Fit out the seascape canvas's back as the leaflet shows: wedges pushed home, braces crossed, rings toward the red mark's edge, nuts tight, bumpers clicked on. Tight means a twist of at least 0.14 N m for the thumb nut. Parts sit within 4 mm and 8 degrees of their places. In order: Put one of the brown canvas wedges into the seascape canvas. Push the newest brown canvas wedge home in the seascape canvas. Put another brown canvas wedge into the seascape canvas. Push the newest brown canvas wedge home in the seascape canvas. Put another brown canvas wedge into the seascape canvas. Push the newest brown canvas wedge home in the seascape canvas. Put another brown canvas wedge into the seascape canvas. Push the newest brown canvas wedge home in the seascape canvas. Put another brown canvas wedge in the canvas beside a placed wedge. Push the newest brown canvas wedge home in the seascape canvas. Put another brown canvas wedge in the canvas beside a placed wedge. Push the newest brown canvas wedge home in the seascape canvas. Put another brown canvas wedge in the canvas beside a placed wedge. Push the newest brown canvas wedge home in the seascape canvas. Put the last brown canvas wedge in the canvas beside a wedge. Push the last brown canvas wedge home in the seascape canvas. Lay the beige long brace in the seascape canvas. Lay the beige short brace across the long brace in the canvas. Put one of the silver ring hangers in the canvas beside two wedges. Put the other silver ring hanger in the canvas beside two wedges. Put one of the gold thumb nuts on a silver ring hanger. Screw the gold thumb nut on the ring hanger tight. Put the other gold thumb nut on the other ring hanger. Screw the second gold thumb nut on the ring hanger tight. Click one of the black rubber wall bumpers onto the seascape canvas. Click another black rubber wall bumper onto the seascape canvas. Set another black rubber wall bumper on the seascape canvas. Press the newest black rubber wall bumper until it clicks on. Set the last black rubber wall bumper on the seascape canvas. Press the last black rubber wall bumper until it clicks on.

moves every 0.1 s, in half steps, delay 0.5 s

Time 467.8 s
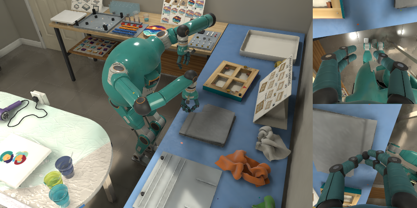C542 R532770540500600501402500521007t500487645i512514646m488507644e470724501 L527742614500600501442500419040t500529646i512472647m488472647e573696673

hold
hold
hold
hold
hold
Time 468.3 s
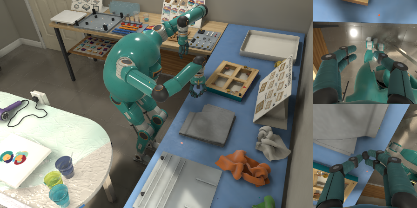C542 R546769572500600500400500505007t500487645i512514646m488507644e492724522 L529742644500600500456500410040t500529646i512472647m488472647e564696708

hold
Rt500508497m500498498
hold
hold
R505500512500508500500
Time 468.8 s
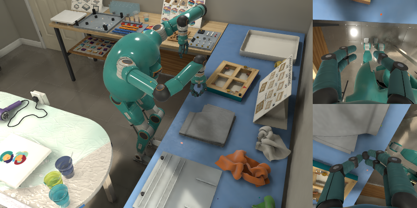C542 R546770572500600500400500504007t500487645i512514646m488507644e492724522 L529742644500600500457500410040t500529646i512472647m488472647e564696709

R511502525500516500500m500500501
R521504543500528500500
R531506561499540498500
R537508577499552498500
R541508588499558498500
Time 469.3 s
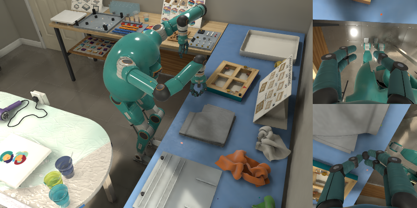C542 R546769573500600500400500504006t500487645i512514646m488506642e492724522 L529742645500600500457500410040t500529646i512472647m488472647e564696710

R544508591499560498500
R543508590499562498500
R543508590499560498500
R541512588500556497500
R538520581500546497500
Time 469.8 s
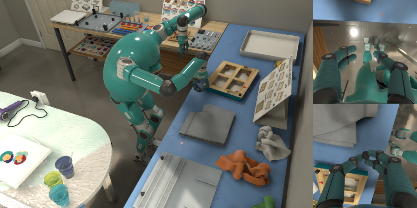C542 R553771586500600500406500535006t500487645i512514646m488506643e502724532 L529742645500600500457500410040t500529646i512472647m488472647e564696710

R534528571500534500500
R528532558502520499500
R521534543500510497500
R512528526
R507518518
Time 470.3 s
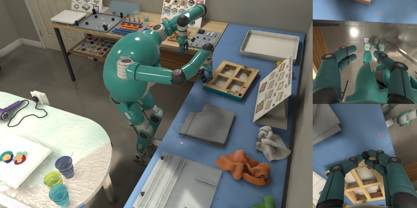C542 R564773612500600500440500580006t500487645i512514646m488506643e516724556 L529742645500600500457500410040t500529646i512472647m488472647e564696709

R504510507
hold
hold
R500498500
hold
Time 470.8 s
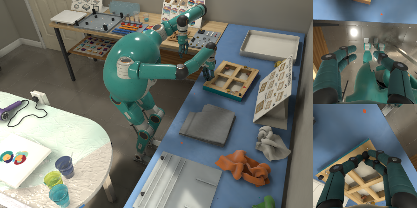C542 R571782626500600499456500590006t500487645i512514646m488506643e520727572 L529742645500600500457500410040t500529646i512472647m488472647e564696710

hold
R497508500501500502500
R493516498504500502500
R489524496504498502500
R489528496504498502500
R494522500
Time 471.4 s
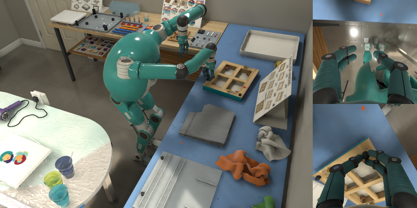C542 R571783627500600500455500589006t500487645i512514646m488506643e520728573 L529742645500600500457500410040t500529646i512472647m488472647e564696710

R500510500501500502500
R501504502
hold
hold
hold
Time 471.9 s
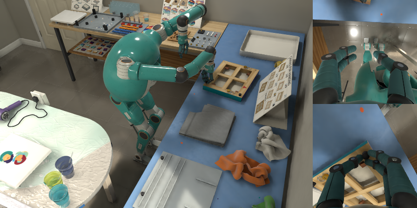C542 R569788626499600503455497589006t500487645i512514646m488506643e520731570 L529742645500600500457500410040t500529646i512472647m488472647e564696710

hold
hold
R497500500
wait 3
R502502499
R503504500501500502500
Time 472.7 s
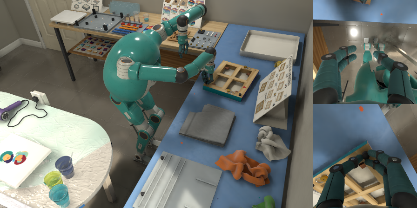C542 R569789627498600503455496589006t500487645i512514646m488506643e520732570 L529742645500600500457500410040t500529646i512472647m488472647e564696710

R503506500
R503504500501500502500
R503504500
R501504502
R500504500
R500504500
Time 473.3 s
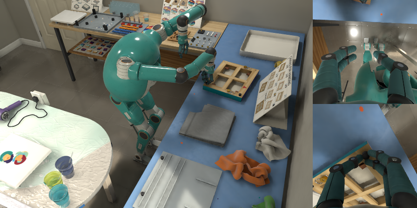C542 R569789627497600504455495589006t500487645i512514646m488506643e520732570 L529742645500600500457500410040t500529646i512472647m488472647e564696710

R500504500
hold
R500502500
hold
hold
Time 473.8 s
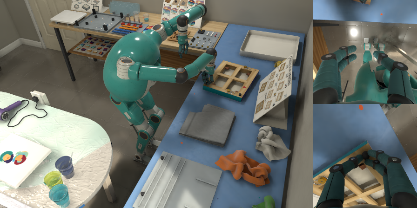C542 R570791627497600504455495589006t500487645i512514646m488506643e520733571 L529742645500600500457500410040t500529646i512472647m488472647e564696710

Ri500488496
Rt500505498i500491497
Rt500502499i500497499
Rt500499500i500501500m500501500
Rt500498500i500502500m500503500
Rt500497500i500503500m500504500
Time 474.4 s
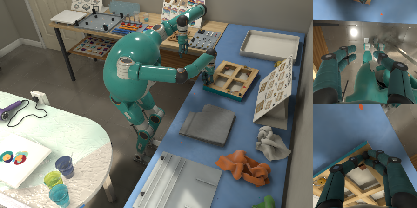C542 R570791627497600504455495589006t500487645i512514646m488506643e520733571 L529742645500600500457500410040t500529646i512472647m488472647e564696710

Rt500497500
hold
Rt500498500m500505502
Rm500506502
Rm500506503
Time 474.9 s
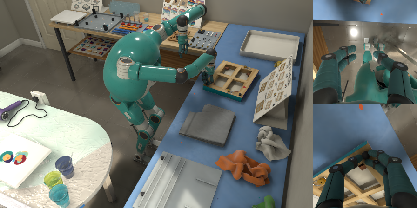C542 R570791627497600504455495589009t500486645i512516647m488507643e520733571 L529742645500600500457500410040t500529646i512472647m488472647e564696710

R500498500m500505502
R500494500t500499500
R500488500
R498482501
R495478504
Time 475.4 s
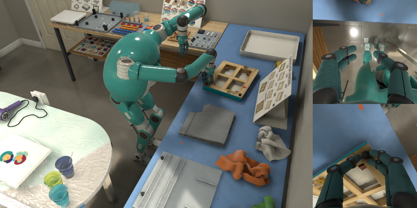C542 R570791627497600504455495589017t500482645i512518647m488514645e520733571 L529742645500600500457500410040t500529646i512472647m488472647e564696710

R489484515499500498500
R483494523496500495500
R486502520496500495500
R490506513
R495508507
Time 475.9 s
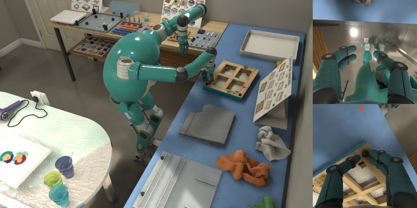C542 R570788627497600504455495589020t500481645i512518647m488517647e520732571 L529742645500600500457500410040t500529646i512472647m488472647e564696710

R498508501
R500508500
R500506500
hold
Rt500499501
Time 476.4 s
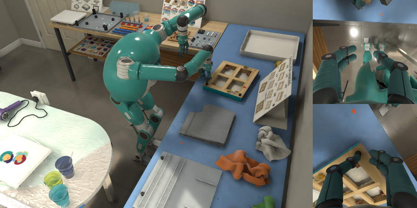C542 R566787631500600502455498589020t500481645i512518647m488517647e520731572 L529742645500600500457500410040t500529646i512472647m488472647e564696710

hold
R500504500500500500500
R500502500
R499494498
R499482496
R494468484500502500500
R487460466
R479466442500502500500
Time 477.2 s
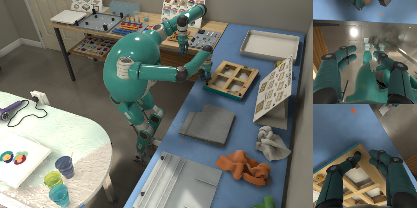C542 R566788631500600502455498589019t500481645i512518647m488517647e520732572 L529742645500600500457500410040t500529646i512472647m488472647e564696710

R472474424500504500500
R467484412500506503500
R465488404500506503500
R465492401500506500500
R464492399500506500500
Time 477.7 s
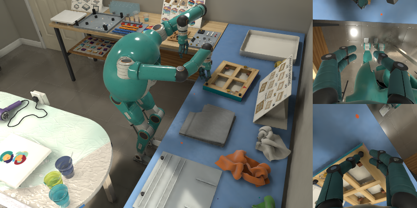C542 R565782627500600501455499590020t500480646i512518647m488517647e519729568 L529742645500600500457500410040t500529646i512472647m488472647e564696710

R462492401500506503500
R464492402500506503500
R465492404498504501500
R464492402498504501500
R462492401500506500500
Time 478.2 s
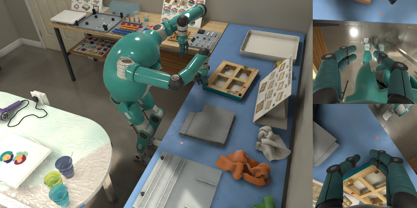C542 R556777603501600502460499592020t500480646i512518647m488517647e510727544 L529742645500600500457500410040t500529646i512472647m488472647e564696710

R464492402501506502500
R464492402501506502500
R465492401498506501500
R464492402498506501500
R464492402500506500500
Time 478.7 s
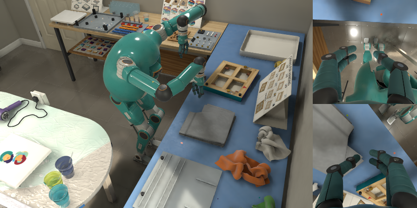C542 R546775575500600501465499594020t500480646i512518647m488517647e493726523 L529742645500600500457500410040t500529646i512472647m488472647e564696710

R465492401500506500500
R464492402498506501500
R464492402500506500500
R465492404500504500500
R466492411498504501500
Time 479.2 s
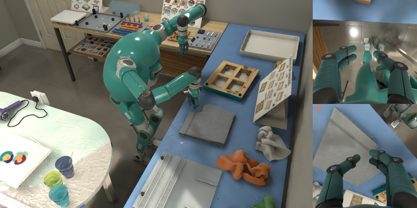C542 R536773547500600501470499595020t500480646i512518647m488517647e472724510 L529742645500600500457500410040t500529646i512472647m488472647e564696710

R472494427500504500500
R481496447500504500500
R488496468
R495498485
R499500496
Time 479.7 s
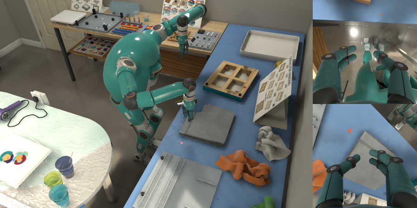C542 R527771520500600501475499597020t500480646i512518647m488517647e454720505 L529742645500600500457500410040t500529646i512472647m488472647e564696710

hold
hold
B497501495
B488504482
B479507467
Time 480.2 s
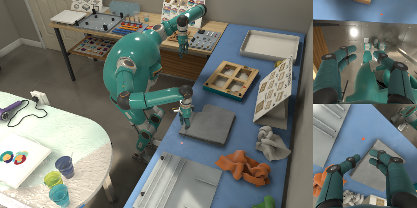C542 R522769507500600501478499597020t500480646i512518647m488517647e448718504 L529742645500600500457500410040t500529646i512472647m488472647e564696710

Rt500501500 B475508463
B481506472
hold
hold
hold
hold
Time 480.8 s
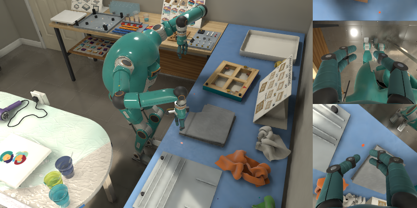C542 R512770506499600501483499598020t500480646i512518647m488517647e437719508 L526742643500600500452500412040t500529646i512472647m488472647e563696707

hold
hold
hold
hold
hold
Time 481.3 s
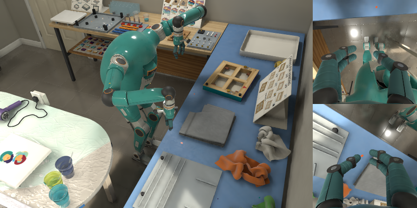C542 R501770507500600501488499599020t500481646i512518647m488517647e427719512 L522742643500600500448500415040t500529646i512472647m488472647e563696705

R494502490500504500500t500499500m500501500
R488506476500510500500i500501500
R482510457500516500500m500501500
R475514443500522500500m500501500
R467522431497524500500
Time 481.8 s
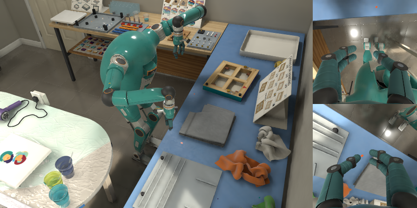C542 R501770507500600501488499599020t500481646i512518647m488517647e427719512 L522742643500600500448500415040t500529646i512472647m488472647e563696705

R466530426497522500500
R470540434498516501500
R475548443500510500500
R479548454
R483542465
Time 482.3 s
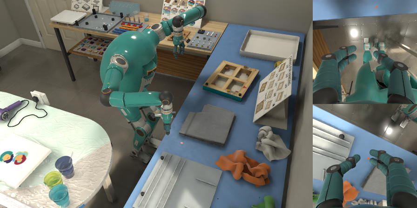C542 R497772498500600501499499600021t500480646i512519647m488518647e424719512 L522742644500600500448500415040t500529646i512472647m488472647e563696705

R489530475497500500500
R493518485
R496508493
hold
hold
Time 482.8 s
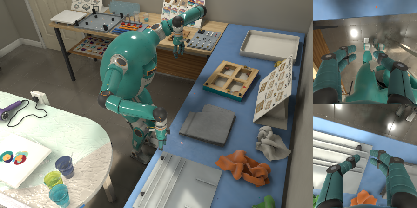C542 R489783481500600501513499599022t500480646i512519647m488519647e421722512 L522742644500600500448500415040t500529646i512472647m488472647e563696705

hold
R500514500
R503528500
R503540500
R500542500
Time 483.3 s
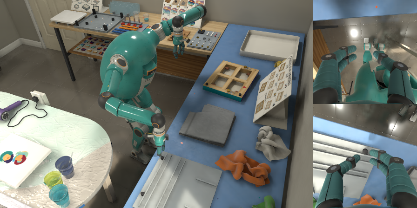C542 R487788477500600500513500599022t500480646i512519647m488519647e421724511 L522742644500600500448500415040t500529646i512472647m488472647e562696705

R500536500
R500524500
R500514500
R500508500
hold
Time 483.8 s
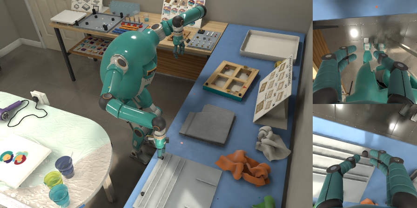C542 R488794477500600500513500599022t500480646i512519647m488519647e422726511 L522742644500600500448500415040t500529646i512472647m488472647e562696705

Rt500499500
hold
hold
Rt500505500i500494500m500495500
hold
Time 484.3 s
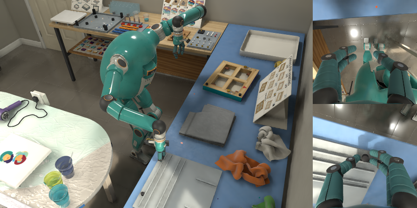C542 R488799477500600500513500599021t500481646i512519647m488519647e422728511 L522742644500600500448500415040t500529646i512472647m488472647e562696705

Rt500505500i500494500m500495500
Rt500502499i500498499m500498499
Rt500505498i500497498m500496498
R500502500t500509496i500494497m500493497
Rt500510496i500493498m500491497
R500502500t500505498i500498499m500494498
Rt500501500i500502501m500495499
R500502500
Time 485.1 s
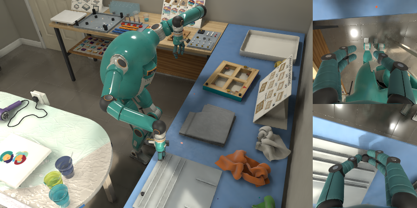C542 R488799477500600500513500599013t500485646i512513647m488515647e422728511 L522742644500600500448500415040t500529646i512472647m488472647e562696705

R500504500
Rt500503499
R500502500t500505498i500499500m500494498
Rt500506498i500498499
Rt500507497i500497499m500493497
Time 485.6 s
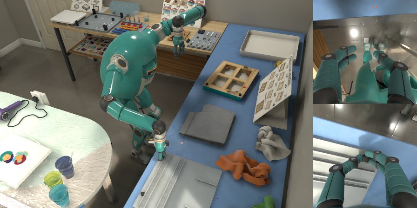C542 R488799477500600500513500599008t500487644i512509644m488515646e422728511 L522742644500600500448500415040t500529646i512472647m488472647e562696705

Rt500507497i500497499m500492497
Rt500508497i500497499m500491497
Rt500504498i500501500m500493498
Rt500503499
R500498500t500504498i500501500m500492497
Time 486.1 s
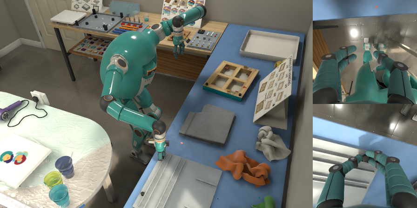C542 R488799477500600500513500599009t500487645i512510645m488515646e422728511 L522742644500600500448500415040t500529646i512472647m488472647e562696705

R500496500t500506498i500499500
R500484500t500503499i500501501m500494499
R501466502t500502500i500502501m500495499
R506454510
R514448525t500503499i500501500m500494498
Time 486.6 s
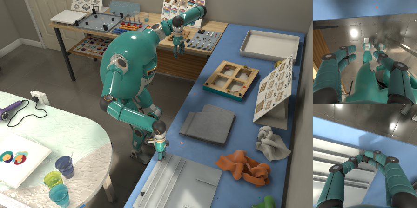C542 R488799477500600500513500599008t500487645i512508644m488515646e422728511 L522742644500600500448500415040t500529646i512472647m488472647e562696705

R526454543500498500500
R538464563
R544474576
R547480583
R550484586
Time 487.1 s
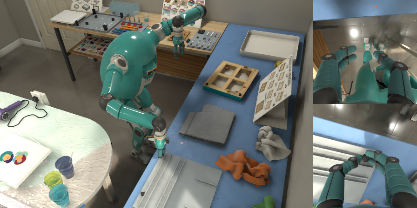C542 R488793478500600500513500599009t500486645i512510645m488515647e422726511 L522742644500600500448500415040t500529646i512472647m488472647e562696705

R551482588502498499500
R550482586
R550484586500498500500
R551484588
R551484588e563502509
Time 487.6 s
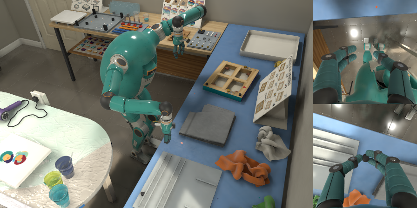C542 R498784496500600499512500599009t500486645i512510645m488515647e425724511 L522742644500600500448500415040t500529646i512472647m488472647e563696705

R550484586e566500512
R548484588501498502500e568502515
R548486588
R550482586
R550482586502498499500
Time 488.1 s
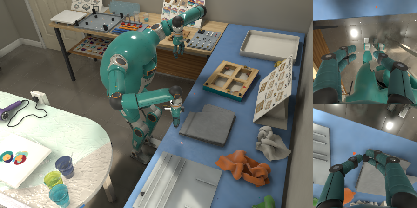C542 R512779521501600499510501599009t500486645i512510645m488515647e438726512 L522742644500600500448500415040t500529646i512472647m488472647e562696705

R548484588
R546486582
R543486571
R532488556499500498500
R521492537
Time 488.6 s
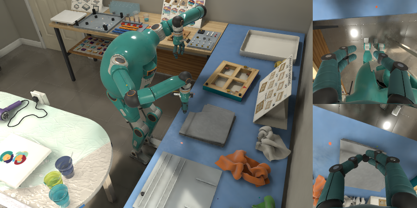C542 R525774545500600500510500600009t500486645i512510645m488515647e457726517 L522742644500600500448500415040t500529646i512472647m488472647e563696704

R511496519
R504500507
hold
hold
B501502503
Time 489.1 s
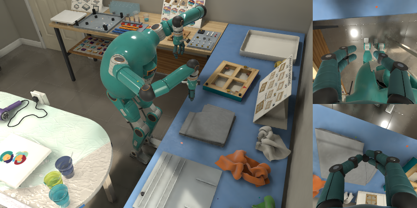C542 R537770566500600500509500600009t500486645i512510645m488515647e475726527 L522742644500600500448500415040t500529646i512472647m488472647e563696704

B505506514
B511512528
B517519542
B521525553
B524530562
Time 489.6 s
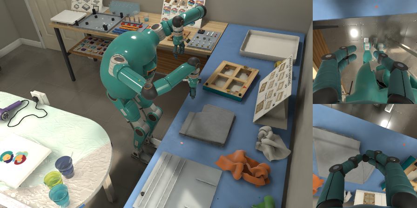C542 R538770568501600500509500600009t500486645i512510645m488515647e477726528 L522742644500600500448500415040t500529646i512472647m488472647e563697704

B525532568
B526534572
B526534572
B525531567
B523528560
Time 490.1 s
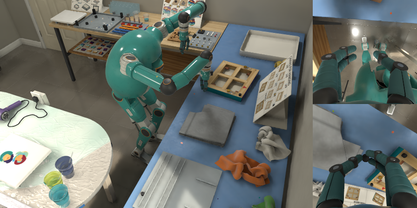C542 R561770588501600500494500600009t500486645i512510645m488515647e501726537 L534742660500600500461500408040t500529646i512472647m488472647e565696722

B519524551
B515518540
B510512527
B505505512
hold
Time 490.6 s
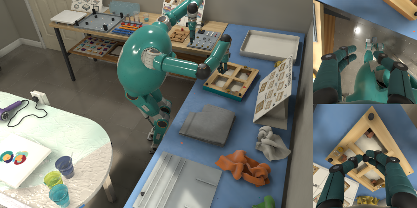C542 R595770632500600500468500595009t500486645i512510645m488515647e551726567 L550742694500600500487500401040t500529646i512472647m488472647e563697763

hold
hold
hold
hold
hold
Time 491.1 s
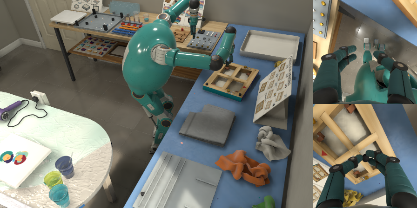C542 R606770652500600500458500591009t500486645i512510645m488515647e572726587 L554742709500600500498500400040t500529646i512472647m488472647e558697782

hold
R502502512
R505504530
R509506553500498500500
R511508572
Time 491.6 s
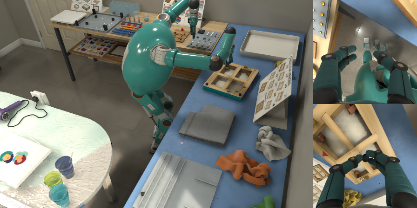C542 R605770652501600500458500591009t500486645i512510645m488515647e572726586 L553742708500600500497500400040t500529646i512472647m488472647e558697782

R514510590500498500500
R516514599
R515522598499498498500i500499500m500493498
R513530586499498498500t500505498m500492497
R512536569t500506498i500497499m500491497
